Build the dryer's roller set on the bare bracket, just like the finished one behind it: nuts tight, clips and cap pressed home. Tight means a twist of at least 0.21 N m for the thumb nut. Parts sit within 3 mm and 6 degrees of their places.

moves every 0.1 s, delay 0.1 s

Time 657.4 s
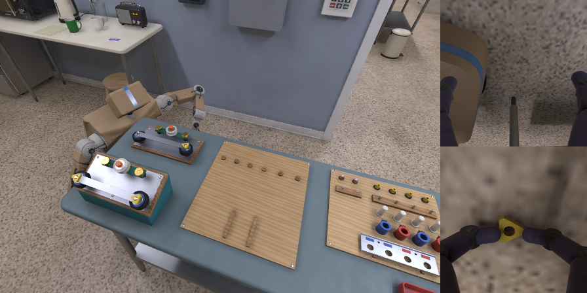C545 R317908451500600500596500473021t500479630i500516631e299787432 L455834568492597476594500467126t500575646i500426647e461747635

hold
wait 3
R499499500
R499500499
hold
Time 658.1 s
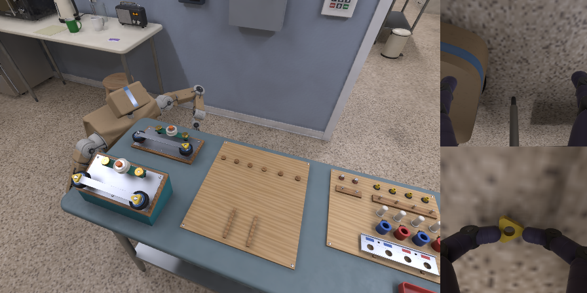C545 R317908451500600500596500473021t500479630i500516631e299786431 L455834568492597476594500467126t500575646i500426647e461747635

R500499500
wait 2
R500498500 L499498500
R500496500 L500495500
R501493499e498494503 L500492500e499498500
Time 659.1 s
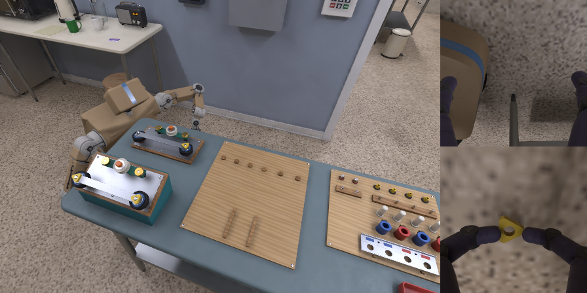C545 R317902450500600499596500473021t500479630i500516631e296781433 L455827568492597476594499467126t500575646i500426647e460742636

R500478500e494480505 L500477500e497484500
R500475500e493478503 L500475500e498483500
R500474500e493478503 L499475500e498483500
R500477500e495479504 L499477500e497484500
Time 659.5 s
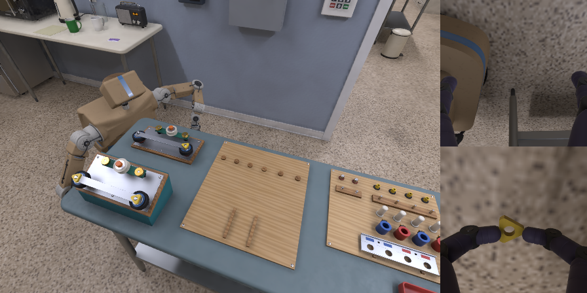C545 R317891450500600499596500473021t500479630i500516631e293771435 L455817568492597476594499467126t500575646i500426647e459734636

R500478500e496479504 L500477500e497484500
R500479500e497481504 L500479501500500500500e497485500
R500479500e497480504 L500478500e497484500
R500479500e498481504 L499478500e498484499
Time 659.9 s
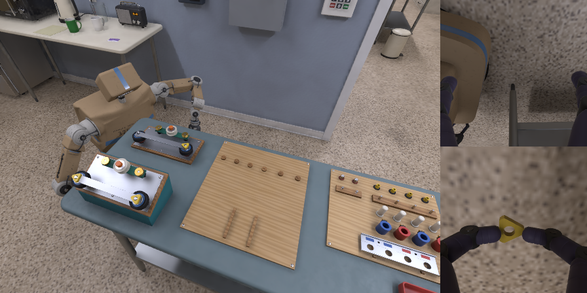C545 R317882450500600499596500473021t500479630i500516631e292762437 L455807568492597475594499467126t500575646i500426647e458726636

R500478501500500499500e497480503 L499478500e498484499
R500480501e498481504 L500480501e498484499
R500479500e498481504 L500478501e498483500
R499479500e498482504 L499479500e498484499
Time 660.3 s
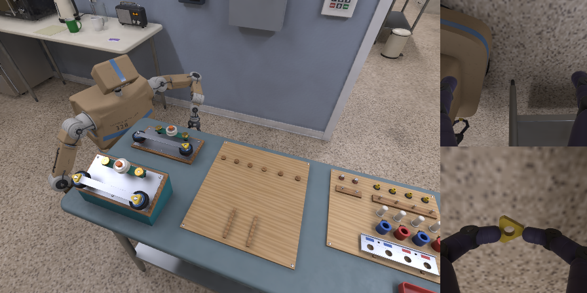C545 R318873450501600499596499473021t500479630i500516631e290753439 L455798568492597475594499467126t500575646i500426647e457719637

R499478499e498480503 L499478500e498483499
R500479500e499481504 L500479500e498483499
R500479500e499481504 L500479501e498483499
R500478501e498481503 L499478501e498483499
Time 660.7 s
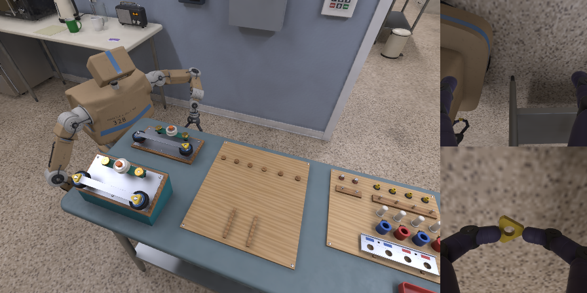C545 R318864450501600499596499473021t500479630i500516631e289745440 L455789568492597475594499467126t500575646i500426647e456711636

R500478501e498481503 L499478500e498483499
R499480500e499482504 L499479500e498484499
R499480500e499481504 L499479500e498483499
R499478501e498480503 L500478500e499481499
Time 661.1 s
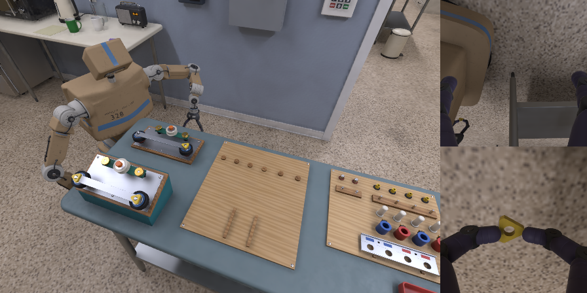C545 R317854450501600499596499473021t500479630i500516631e288736442 L455779568492597475594499467126t500575646i500426647e455703636

R500478501e498481503 L500478501e499481499
R500479500e499482503 L499479501e498483499
R499479500e500481504 L499479500e498483499
R499478500e500480504 L499478500e499482499
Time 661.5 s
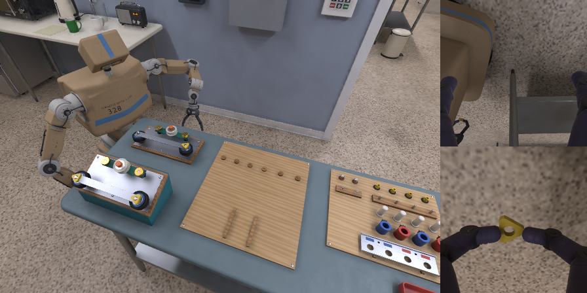C545 R317846450501600499596499473021t500479630i500516631e287727443 L455771568492597475594499467126t500575646i500426647e454694636

R500478500t500503499i500494496e499480503 L499478500e499481499
R499480500500500501500e500482504 L499479501e499482499
R499479501e499481504 L500478501e499481499
R499478501e498481503 L499479500e499482499
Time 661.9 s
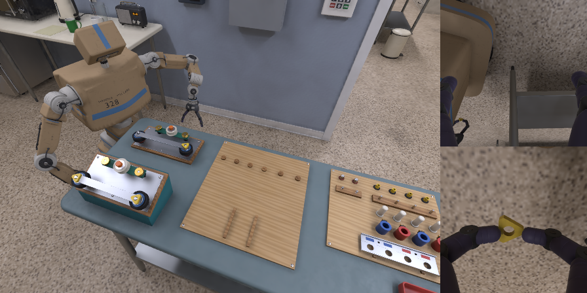C545 R317836450500600499596500473021t500479631i500516630e287718445 L455761568492597475594499467126t500575646i500426647e453685636

R500478500e498481502 L499479500e499482498
R500479500e499481503 L499479501e499482499
R499480501e500481503 L499479500e499482499
R499479501e499481503 L499479500e499482498
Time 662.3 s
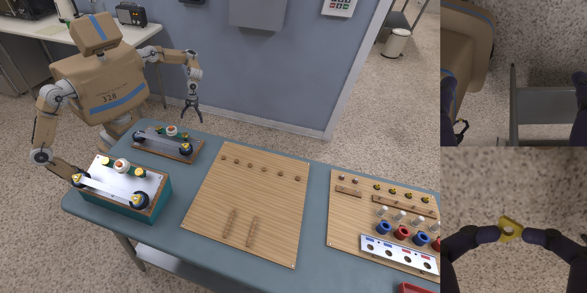C545 R317827450500600499596500473021t500478631i500516630e286710446 L455752568492597475594499467126t500575646i500426647e453677636

R500479500e499481503 L500479500e499482498
R500480500e499481504 L500479501e499481499
R499480501e499481504 L499479501e499481499
R499479501e498481503 L499479500e500481498
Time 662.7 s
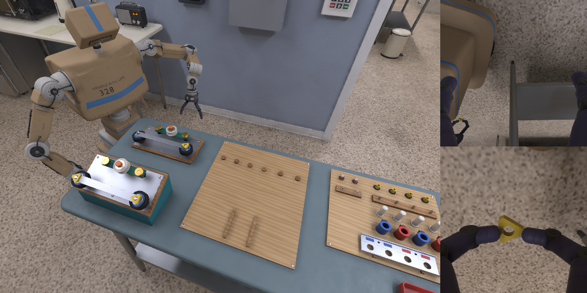C545 R317819450500600499596500473021t500478631i500516630e285702447 L455745568492597475594500467126t500575646i500426647e452669636

R499479500t500504498i500495498e498481503 L499479500e500482498
R499481500e499483504 L499481501e499483498
R500483501e501484506 L499483501e499484498
R499486501e503486507 L499486500e499486498
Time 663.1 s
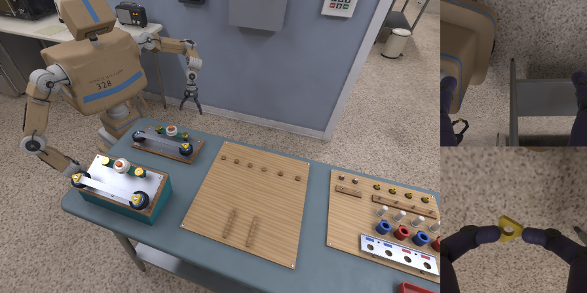C545 R317810451500600499596500473021t500479631i500516630e285694449 L455736568492597476594500467126t500575646i500426647e451661636

R499489500e501490505 L499489500500500500500e500490498
R499493501 L499492501
R499495500 L500495501
R500497500e500499502
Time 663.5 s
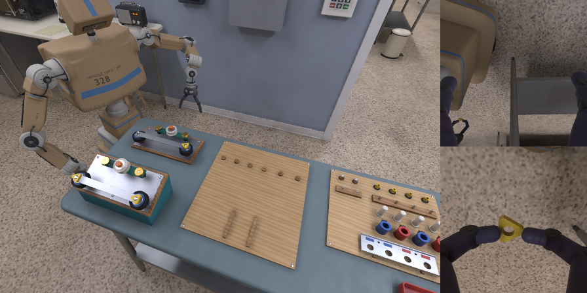C545 R316808451500600499596500473021t500479631i500516630e284691450 L455734568492597476594500467126t500575646i500426647e451658636

R500498500501500500500
hold
hold
hold
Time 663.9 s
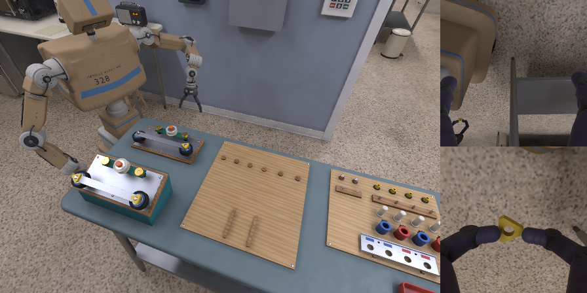C545 R317808451500600500596500473021t500479631i500516630e285691451 L455734568492597476594500467126t500575646i500426647e451657636

R500497500 L499496500
R500494500e498497504 L499492500e500496498
R500489500e497492506 L499488500e500491498
R499483500e498486506 L499483500e500486498
R500478500e498482505 L500478500e500482499
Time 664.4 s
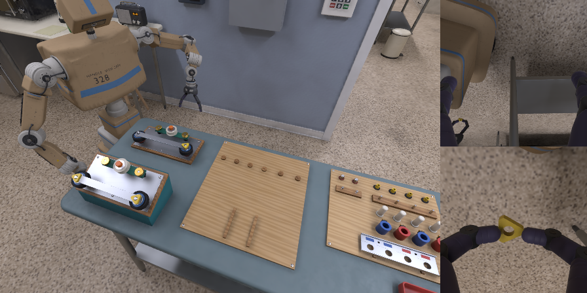C545 R317805451500600500596500473021t500479631i500516630e283687453 L455730568492597476594500467126t500575646i500426647e451653636

R499475501t500505497i500496499e496479504 L500475501e500479499
R500474501e495479502 L499474501e501479499
R500475500e496479502 L499474500e501479499
R499479500e499481503 L499478500e500481498
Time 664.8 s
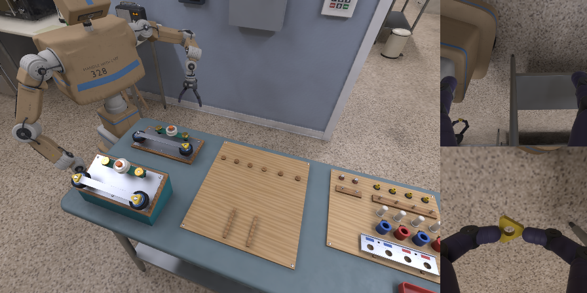C545 R317794451500600500596500473021t500479630i500517631e281678454 L455719568492597476594499467126t500575646i500426647e451644636

R499479500e500480503 L499478500e500481499
R500479500e500481503 L499479501e500481499
R500480501t500503499i500494497e500481503 L499480501e500481499
R499481501e500482503 L499481500e500481499
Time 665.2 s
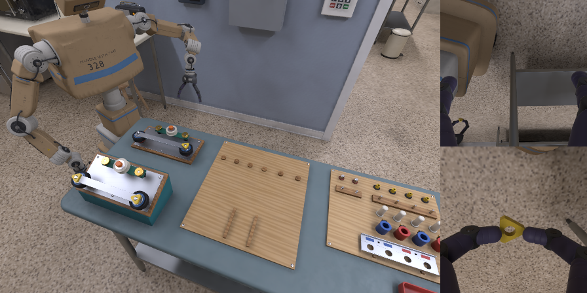C545 R317784451500600500596500473021t500480630i500517632e281669455 L455709568492597476594500467126t500575646i500426647e451635636

R499479500e499481502 L499479500e500481498
R499479500e500481502 L499478500e500481499
R499479500e500481502 L499479500e500481499
R500478500e499480502 L499478500e500481499
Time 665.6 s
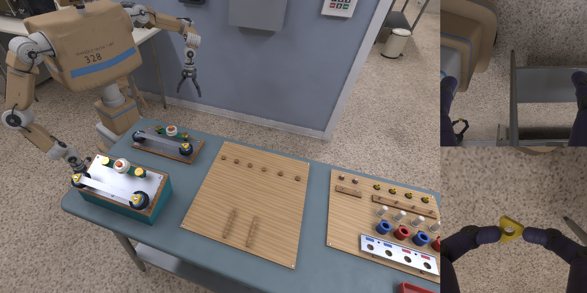C545 R317776451500600500596500473021t500479630i500517631e281661456 L455702568492597476594500467126t500575646i500426647e450626636

R499480500e500481502 L499479501e500481499
R499481501e500482503 L499480501e500481499
R500480500e500482503 L499480501e500481499
R500479500e500481502 L499479500e500481498
